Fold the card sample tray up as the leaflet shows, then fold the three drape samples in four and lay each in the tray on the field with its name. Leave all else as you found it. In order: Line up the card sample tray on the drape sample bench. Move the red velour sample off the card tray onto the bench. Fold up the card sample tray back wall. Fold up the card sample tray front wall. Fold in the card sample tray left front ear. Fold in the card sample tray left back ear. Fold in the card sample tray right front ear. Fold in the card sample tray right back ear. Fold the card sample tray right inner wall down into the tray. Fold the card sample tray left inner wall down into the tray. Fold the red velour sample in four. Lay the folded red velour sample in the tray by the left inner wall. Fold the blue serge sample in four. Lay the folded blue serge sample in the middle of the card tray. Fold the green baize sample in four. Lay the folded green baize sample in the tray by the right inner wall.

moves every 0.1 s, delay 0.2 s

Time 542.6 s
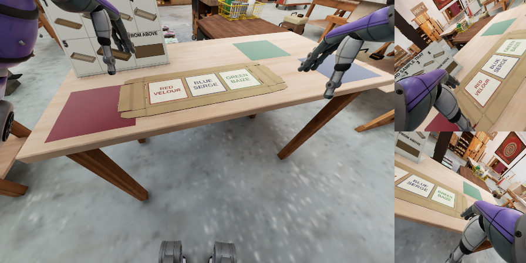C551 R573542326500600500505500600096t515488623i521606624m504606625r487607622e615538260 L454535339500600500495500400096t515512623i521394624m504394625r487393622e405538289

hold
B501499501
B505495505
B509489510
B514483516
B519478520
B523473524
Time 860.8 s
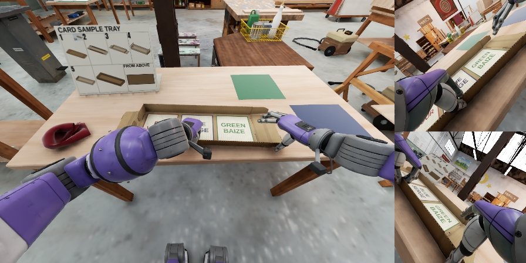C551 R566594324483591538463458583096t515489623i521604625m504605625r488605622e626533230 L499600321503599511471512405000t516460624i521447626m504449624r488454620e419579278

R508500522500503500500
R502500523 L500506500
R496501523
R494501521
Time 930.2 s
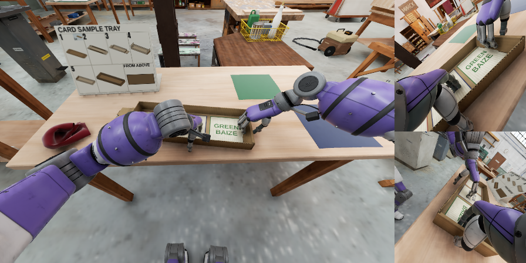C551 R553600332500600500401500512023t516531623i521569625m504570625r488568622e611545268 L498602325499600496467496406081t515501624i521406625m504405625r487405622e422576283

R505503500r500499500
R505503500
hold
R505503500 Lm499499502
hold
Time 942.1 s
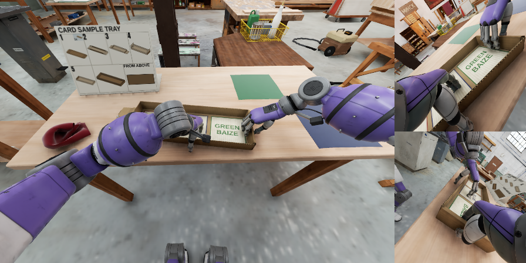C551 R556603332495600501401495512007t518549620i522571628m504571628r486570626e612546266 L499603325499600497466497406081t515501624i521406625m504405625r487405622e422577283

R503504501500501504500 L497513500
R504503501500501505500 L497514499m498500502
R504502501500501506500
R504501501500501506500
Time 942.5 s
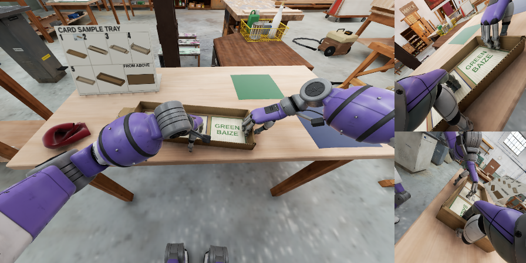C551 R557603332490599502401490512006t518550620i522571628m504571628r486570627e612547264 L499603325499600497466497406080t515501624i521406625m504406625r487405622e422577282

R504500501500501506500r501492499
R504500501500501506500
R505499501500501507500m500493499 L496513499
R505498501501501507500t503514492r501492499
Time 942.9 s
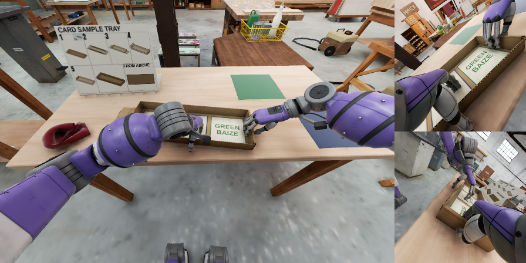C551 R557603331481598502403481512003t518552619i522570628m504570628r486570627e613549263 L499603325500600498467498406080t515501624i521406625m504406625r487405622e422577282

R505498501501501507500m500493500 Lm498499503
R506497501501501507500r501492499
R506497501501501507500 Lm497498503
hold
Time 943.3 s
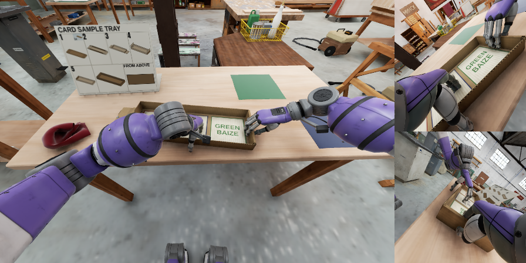C551 R558603331472596503405472512003t519552619i522572628m503570629r486570627e613551261 L499603325500600498466498406080t515501624i521406625m504406625r487405622e422577282

hold
R505496501
hold
Lm496498502
hold
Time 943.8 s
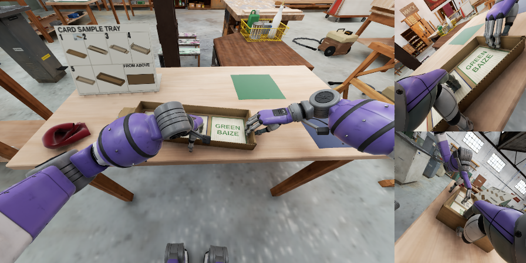C551 R558603331470595504406469512003t519552619i522572628m503570630r486570628e613552261 L499603325500600498466498406080t515501624i521406625m505406625r487405622e422577282

hold
R504497501500501499500 L496513500
R503497501499501496500 L496512500m496498502
R501498501499500494500
R500499502499500493500 L495511499
R500501502499500493500 Lm496497502
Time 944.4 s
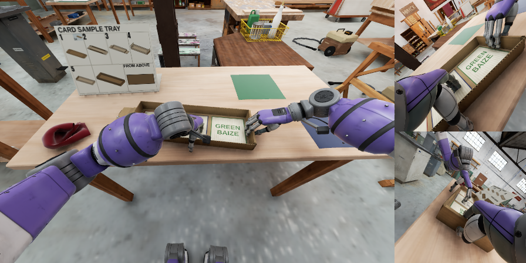C551 R558603331474597503404474512003t519552619i522571628m503570630r486570628e613550261 L499603325500600497466497406080t515501624i521406625m504406625r487405622e422577282

R500502501499501493500 L496510500
R499503501499501492500e500492504
R499504501499501492500r501493499 L496509501
hold
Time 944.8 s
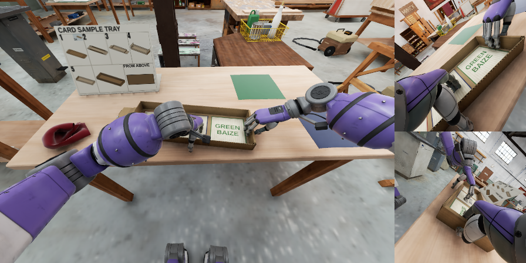C551 R557603331482598502402482512003t519552619i522570628m504570630r486570628e613549263 L499603325499600497466497406081t515501624i521406625m504405625r487405622e422577282

Ri500493499r501493500 Lm496499502
Rt503516491
Rm500492499
hold
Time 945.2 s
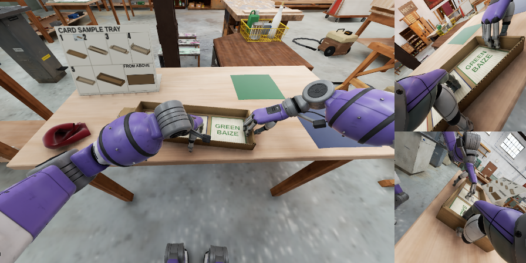C551 R557603332488599502401488512004t519551619i522570628m504570629r486569628e613547264 L499603325499600496466496406081t515501624i521406625m504405626r487405622e422577283

Rt502511494i500495499m500494499r501495499 Lm496499501
R500504502t501504499i500499500m500499500r500499500
R499503502498501498500t500499500i500501500m500501500r500501500
R498502502i500502500m500502500r500502500
R497501502t500499500i500502500m500503500r501502499
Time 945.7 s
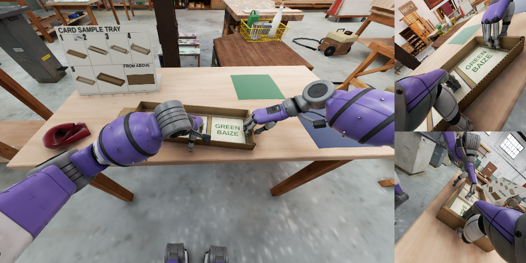C551 R557603332488599502401488512005t519550620i522570628m504570629r487570629e612547264 L499603325499600496466496406081t515501624i521406625m504405625r487405622e422577283

R497499501500500500500t500498500i500503500m500504500r501503499
R497496501500500502500t499490501i499503499m500505499r502503498
R499491501501500505500t497477503i499504498m500505497r501506497 Lm498499501
R502487501501500508500t497470503i499505498m500506497r500508497
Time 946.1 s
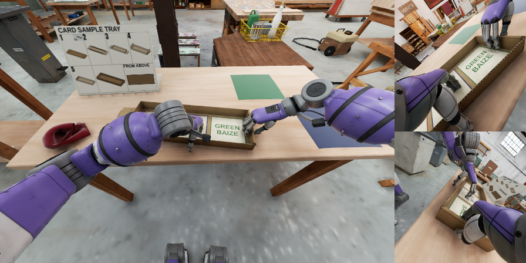C551 R556602331489599501401489513012t519547621i522573628m504573629r488573628e612547264 L499603325499600496466496406081t515501624i521406625m503405625r487405622e422577282

R504486501501500510500t498479503i500503499m500502498r499504496 Lm498500501
R506487501501500511500t499490501i500501499m500500499r499503497
R508490501501500512500m500498499r500499498 Lm499500502
R510493500501500511500i500499500r500498499
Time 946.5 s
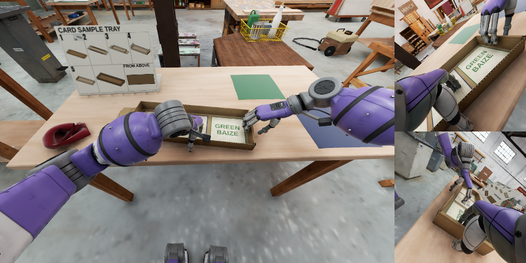C551 R557597332477597503404477513045t516518624i521578626m504579626r488579623e614547261 L499603325499600496467496406081t515501624i521406625m503405625r487405622e422577282

R510497500501500508500m500499500
R507501500501500505500
hold
Lm499500502
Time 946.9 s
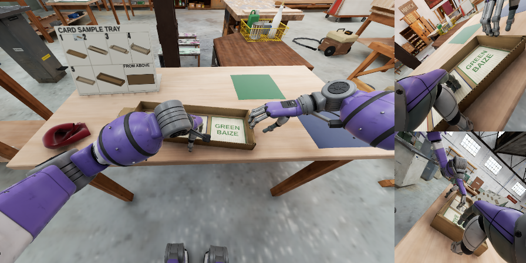C551 R560594331464593505408464512044t515517624i521577626m504577625r488577622e615549259 L499603325499600496467496406081t515501624i521406625m503405625r487405622e422577282

hold
hold
R500503500
R499505500
R499506501
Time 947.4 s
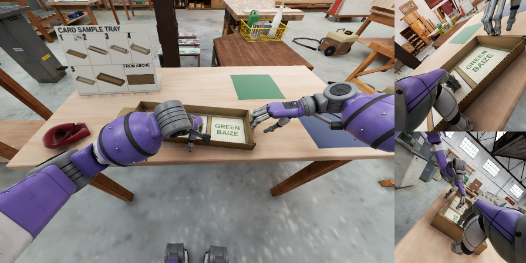C551 R561595331463593505408463512044t515517624i521576626m504577625r488577622e615549259 L499603325499600496467496406081t515501624i521406625m504405625r487405622e422577282

R499507501
R499509501
R499511501i500500499
R499511500m500499501
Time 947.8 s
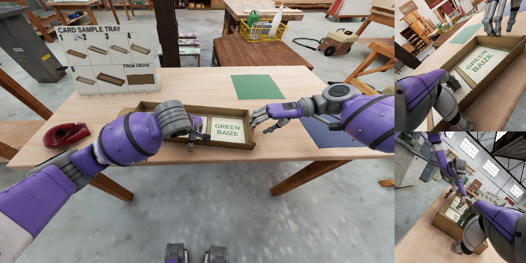C551 R560596331462593505408462512044t515517624i521577626m504577625r488577622e614550259 L499603325499600496467496406081t515501624i521406625m504405625r487405622e422577283

hold
Ri499499500 Lm499501502
Rm500499502
Lm499502501
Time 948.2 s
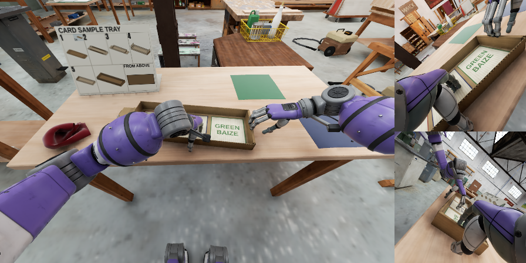C551 R560596332461592506409461512044t515517624i521577625m504577624r488577622e614550259 L499603325499600497467496406081t515501624i521406625m504405626r487405622e422577283

hold
R500508501i500499501m500499503 L498508499
R500502501 L498499499
R499495501 L498489499
R499489500i500499500m500499502 L498480501
R499485500499501499500e504490499 L499475502m501500500
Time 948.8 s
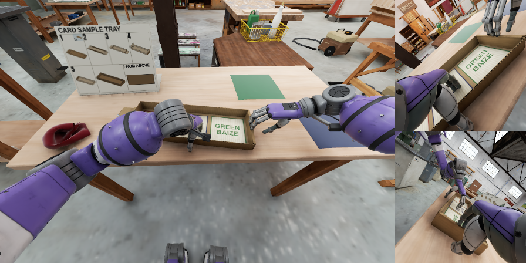C551 R560595331462593505408462512043t515517624i521576626m504576626r488577622e615550258 L498601324498600494467494406080t515501624i521406625m503406626r487405622e422576283

R500488498498507499500m500500499 L499475501m501499499
R499494497498513498500i500501500m500500498 L498478501500502500500
R498497496497516497500m500501498 L491484504501506498500
R497498495497516497500 L484494506502511497500e475491492
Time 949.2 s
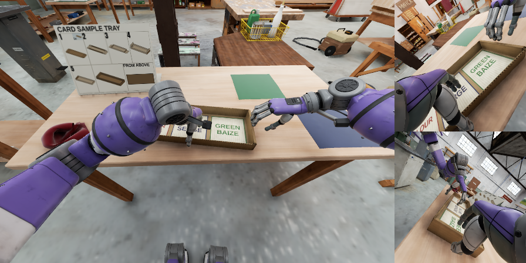C551 R560590330465593507409464521043t515517624i521576626m504576626r488577622e617545255 L498590325498600494467493406080t515501624i521406625m504406626r487405622e424572287

R497498495497517497500 L480499508503513497500
R497499495497517497500 L480499509503514497500
R497498496497516498500 L481498510502514497500
R497498496497516498500 L480498511502514496500
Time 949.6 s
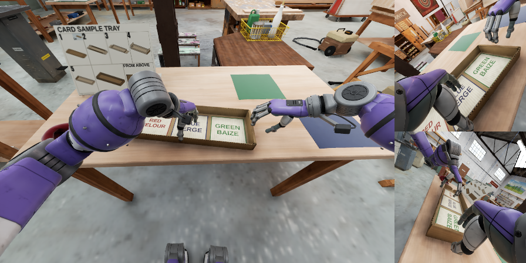C551 R559589329471595510415470544044t515517624i521576626m504577625r488577622e621541248 L491589328501600497451498413080t515501624i521406625m504406625r487405622e413569283

R497498496498516498500 L480498510503514496500
R496498496497516497500 L481498509503513496500
R497498496497517497500 L481498509503513497500
R497498497497516498500 L481499510503513497500
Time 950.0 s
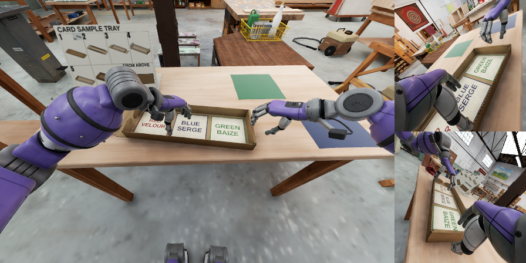C551 R558588327477597512427475563044t515517624i521576626m504577625r488577622e623538244 L483587332506600500434504425080t515501624i521406625m504406625r487405622e403565278

R497498496497516498500 L480498511503514496500
R496497496497516497500 L479498510502514496500
R496498496497517497500 L479498510502514497500
R497498497497517497500 L479499510503514497500
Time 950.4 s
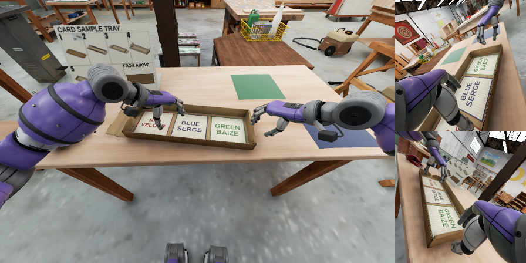C551 R557588326484598512442480579044t515517624i521576626m504577625r488577622e624536242 L475586337511599502421510439080t515501624i521406625m504406625r487405622e398562274

R497498497497517497500 L480499511503514497500
R497498497497517497500 L480499511503513497500
R497498496497517498500e497500509 L480498511503513496500
R497498496497517498500 L479498511503514497500
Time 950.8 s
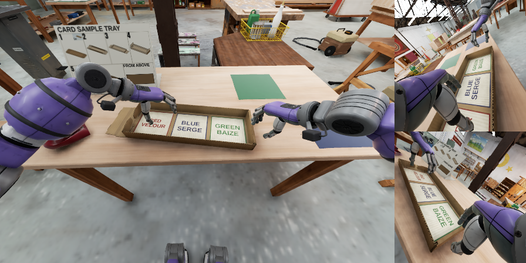C551 R556587324491599511462486592044t515517624i521576626m504577625r488577622e623537244 L467586341516599504412516456080t515501624i521406625m504406625r487405622e396561273

R497497497497516497500 L481498510503514497500
R496498497497516497500 L481498510503514497500
R496498497497516497500 L481498511503513497500
R497498497498515497500 L482498511502513497500
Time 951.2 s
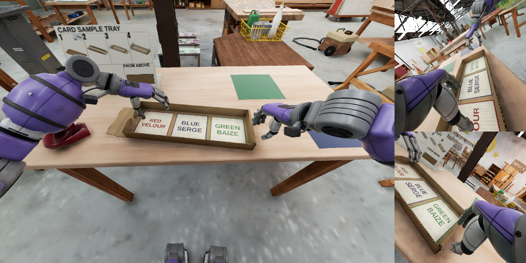C551 R555586323496600509485491598044t515517624i521576626m504577625r488577622e621538249 L459585346522597504406523475080t515501624i521406625m504406625r487405622e397560275

R498499498498510498500 L489499507501508498500
R499500499499504499500
R500500500
hold
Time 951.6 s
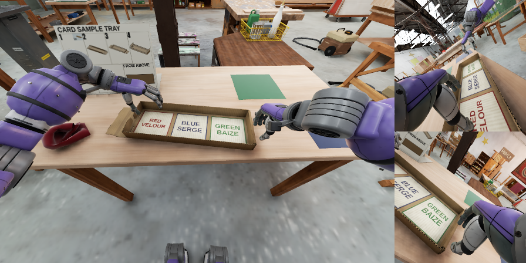C551 R554585322500600507499493600044t515517624i521576626m504577625r488577622e619540254 L454584349526596503404526487080t515501624i521406625m504406625r487405622e400560278

hold
hold
Lt513513498i499498501m500487499r500491499
Lt512518496i501487497m500486499r499487497
L500500500500501500500t512520494i501487497m500486498r499487497
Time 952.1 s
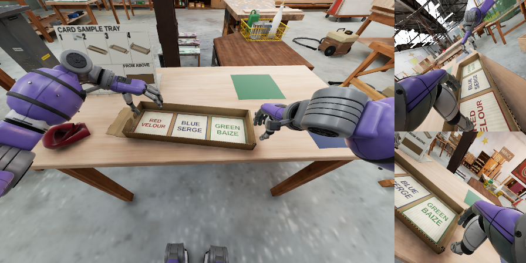C551 R554585322500600507499493600044t515517624i521576626m504577625r488577622e619540254 L454584349526597503404526487081t516502624i521405625m504405625r487405622e400560278

Lt512518491i501487496m500486497r499487496
Lt512514492i501487495m500486496r499489496
Lt513511491i501487494m500489497r499491497
Lt513509492i501488494m500492498r499494498
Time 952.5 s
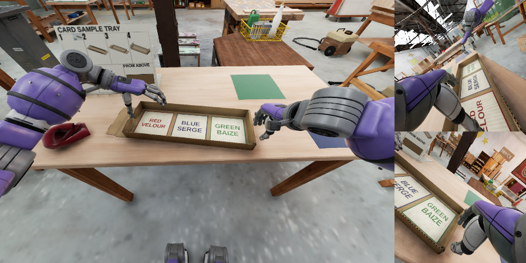C551 R554585322500600507499493600044t515517624i521576626m504577625r488577622e619540254 L454584349526597503404526488096t537524618i522388621m504382622r486385617e400560279

Lt511506493i501492496m500495499r500495499
Lt509504495i501495497m500495499r500496499
Lt511504492m500495498r500496498
Lt512502493i500499499m500495498r500495498
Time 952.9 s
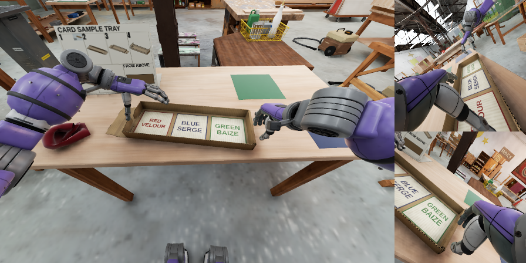C551 R554585322500600507499493600044t515517624i521576626m504577625r488577622e619540254 L454584349526597503404526488096t552529611i524374614m504373620r486377615e400560279

Lt509503493i500496497
Lt506501497
Lt507499497 B500502500
Lt508500495 B500506500
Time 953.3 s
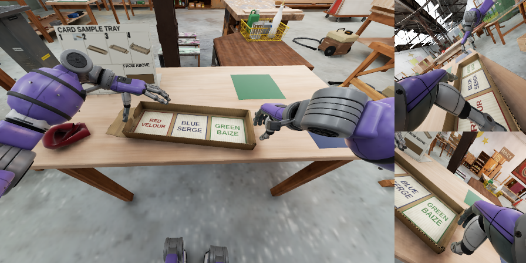C551 R554585322500600507499493600044t515517624i521576626m504577625r488577622e619540254 L454584349526597503404526488096t563531604i524376615m504369618r485372612e400560279

Lt511501491 B500512500
Lt511499492 B500516500
Lt509498494 B501521500
Lt507498496 B501524500
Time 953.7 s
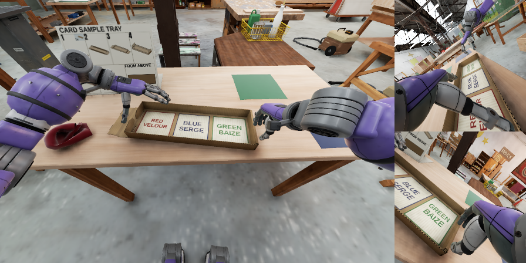C551 R554585322500600507499493600044t515517624i521576626m504577625r488577622e619540254 L454584349526597503404526488096t577529596i524375614m504369618r485372612e400560279

Lt506498496 B501528500
Lt507498494 B501531501
Lt509498492 B501535501
B501536500
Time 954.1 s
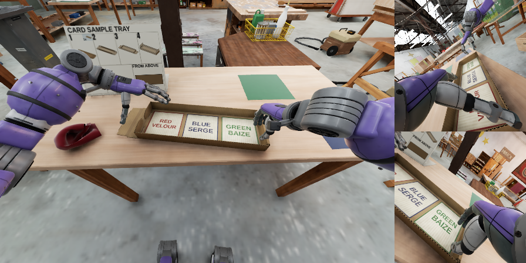C551 R554585322500600507499493600044t515517624i521576626m504577625r488577622e620540254 L454584349526597503404526488096t585526591i524375614m504369618r485372612e401560278

Lt506498494 B501538500
Lt509497490 B501539500
Lt508497491 B500539501
Lt507497492 B500539500
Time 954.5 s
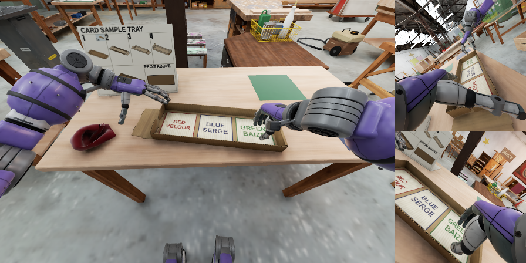C551 R554585322500600507499493600044t515517624i521576626m504577625r488577622e619540254 L454584349526597503404526488096t596523581i524375614m504369618r485372612e400560279

Lt507496490 B501539500
Lt507496490 B501537500
Lt506496491 B501536501
Lt505497493 B501533501
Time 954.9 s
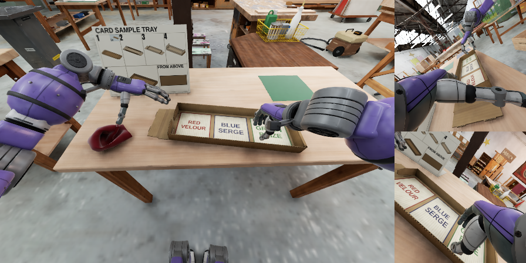C551 R554585322500600507499493600044t515517624i521576626m504577625r488577622e619540254 L454584349526597503404526488096t606518569i524375614m504369618r485372612e400560279

Lt505496493 B501530500
Lt505496491 B501527500
Lt505496487 B501523500
Lt505496486 B500519500
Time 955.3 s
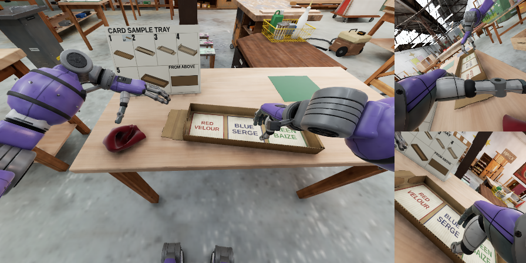C551 R554585322500600507499493600044t515517624i521576626m504577625r488577622e619540254 L454584349526597503404526488096t613511560i524375614m504369618r485372612e400560279

Lt504496488 B500514500
Lt503496491 B500510500
Lt503495489 B500506500
Lt503494489
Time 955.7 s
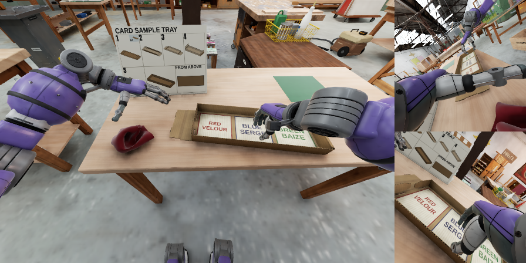C551 R554585322500600507499493600044t515517624i521576626m504577625r488577622e619540254 L454584349526597503404526488096t619506544i524374614m504369618r485372612e400560279

Lt502495490
Lt501498495
hold
hold
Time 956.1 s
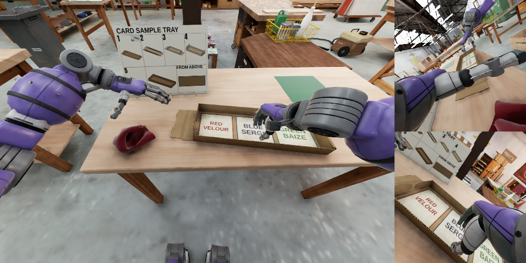C551 R554585322500600507499493600044t515517624i521576626m504577625r488577622e619540254 L454584349526597503404526488096t622499532i524374614m504369618r485372612e400560279

R499507495500504500500 L498508499500501500500i500498499
R499513490500508500500 L496517498500503500500
R499517489500509500500 L495521497500504500500i500500499
R500516491501508500500 L494521497500503500500
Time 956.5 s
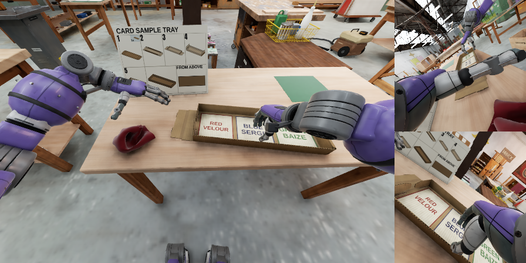C551 R554588320501600507504493600044t515517624i521576626m504577625r488577622e619542254 L453588348526597502404526490096t622498533i524373613m504369618r485372612e400561278

R500517494500505500500 L493521497500503500500
R500517496500503500500 L493521498500503500500i500501501
R500516498500502500500 L494521498500504500500i500502502
R500515499500502500500 L495520498i500501501
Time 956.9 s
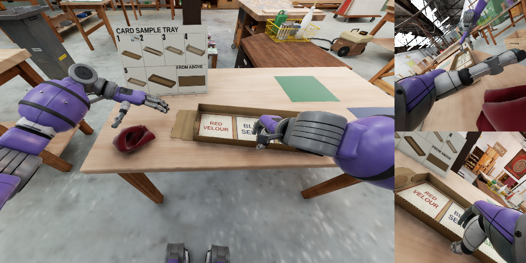C551 R554594317501600507512493599044t515517624i521576626m504577625r488577622e618544254 L451595347526596502404526494096t622498533i524374613m504369618r485372612e401563277

R499510500 L497512499500502501500i500499499
L498504499i500498499
R500500500
hold
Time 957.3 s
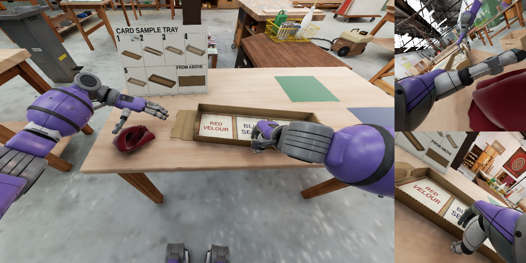C551 R554599317501600507514493599044t515517624i521576626m504577625r488577622e617547254 L449602346526597500403526497096t622498533i524374613m504369618r485372612e403565277

hold
hold
hold
R501499499
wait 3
